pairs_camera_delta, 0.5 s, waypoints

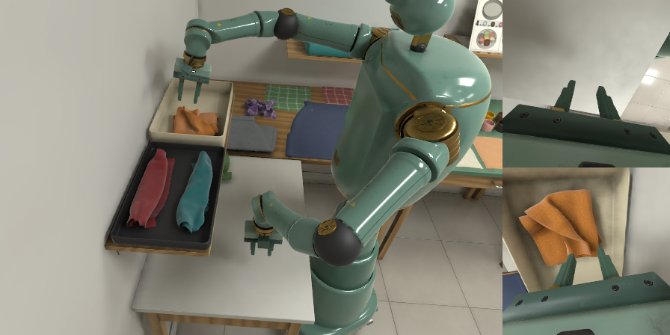R -209 -229 1137, -26 75 61, -96 -14 -24, 40. L 31 259 1073, -5 73 68, 100 6 1, 41. Base. Camera 1028, 5 -73 -68

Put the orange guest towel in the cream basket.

R: position x=-11 y=+28 z=+23 rotation rx=+0.6 ry=-0.3 rz=-2.6 grip=-6 | L: position x=+0 y=+0 z=+0 | base forward=+0 left=+0 turn_left=+0.0
